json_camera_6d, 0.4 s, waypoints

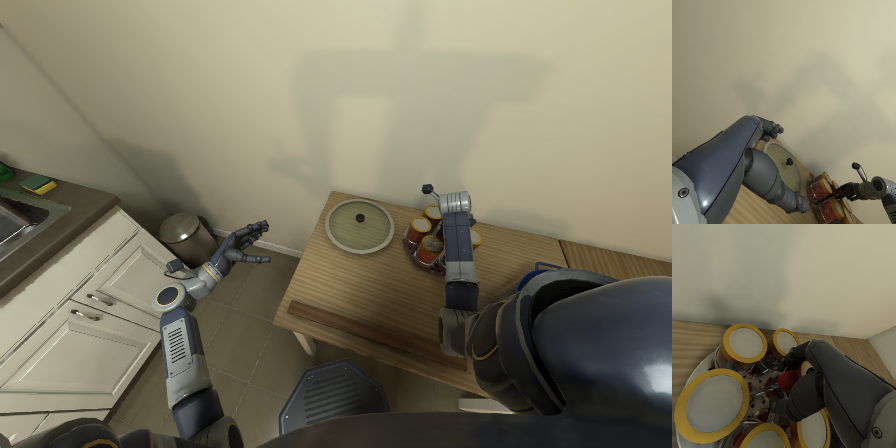R 390 18 786, 0 61 79, 83 -44 34, 38, tips 15 20 124, 23 72 126, 6 73 125, -10 40 66, -21 39 60. L -193 46 607, 96 -16 21, 26 76 -59, 96, tips 16 12 122, 21 -106 124, 4 -106 125, -12 -107 121, -28 -105 102. Base. Camera 743, 0 -61 -79
{"right": {"position": [0.390, 0.018, 0.786], "rotation": [-0.556, -0.658, 0.509, 0.831, -0.437, 0.343], "gripper": 0.038, "thumb": [0.015, 0.020, 0.124], "index": [0.023, 0.072, 0.126], "middle": [0.006, 0.073, 0.125], "ring": [-0.010, 0.040, 0.066], "little": [-0.021, 0.039, 0.060]}, "left": {"position": [-0.193, 0.046, 0.607], "rotation": [0.068, -0.625, -0.777, 0.259, 0.764, -0.591], "gripper": 0.096, "thumb": [0.016, 0.012, 0.122], "index": [0.021, -0.106, 0.124], "middle": [0.004, -0.106, 0.125], "ring": [-0.012, -0.107, 0.121], "little": [-0.028, -0.105, 0.102]}, "base": [0.000, 0.000, 0.000]}

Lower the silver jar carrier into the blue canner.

{"right": {"position": [0.390, 0.018, 0.786], "rotation": [-0.556, -0.658, 0.509, 0.831, -0.437, 0.343], "gripper": 0.024, "thumb": [0.015, 0.026, 0.124], "index": [0.023, 0.063, 0.126], "middle": [0.006, 0.065, 0.125], "ring": [-0.011, 0.040, 0.066], "little": [-0.021, 0.039, 0.059]}, "left": {"position": [-0.193, 0.046, 0.607], "rotation": [0.068, -0.625, -0.777, 0.259, 0.764, -0.591], "gripper": 0.096, "thumb": [0.015, 0.011, 0.123], "index": [0.021, -0.106, 0.124], "middle": [0.004, -0.106, 0.125], "ring": [-0.012, -0.107, 0.121], "little": [-0.028, -0.105, 0.102]}, "base": [0.000, 0.000, 0.000]}
